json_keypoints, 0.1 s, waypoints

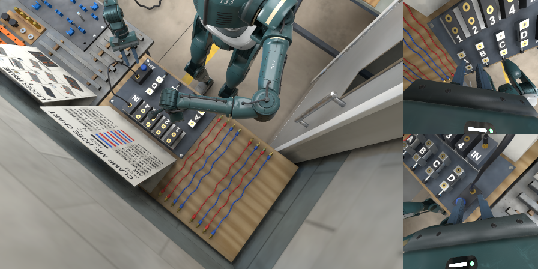R 403 -224 119, 34 49 -81, 82 -57 0, 33. L 472 109 198, -9 -2 -100, -62 -78 7, 24. Base. Camera 640 366 1208, -15 -12 -98, -62 79 0
{"right": {"points": [361.8, -281.8, 215.6, 380.9, -208.5, 118.9, 424.3, -238.7, 119.0]}, "left": {"points": [482.9, 111.3, 317.0, 458.1, 91.5, 199.2, 485.9, 126.0, 195.9]}, "base": [0.0, 0.0, 0.000]}

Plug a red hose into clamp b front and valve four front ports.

{"right": {"points": [360.4, -283.5, 226.3, 377.5, -210.8, 128.8, 421.1, -240.6, 128.5]}, "left": {"points": [479.5, 134.3, 310.6, 443.4, 122.7, 194.6, 465.4, 161.2, 192.4]}, "base": [-0.1, 0.1, 0.000]}
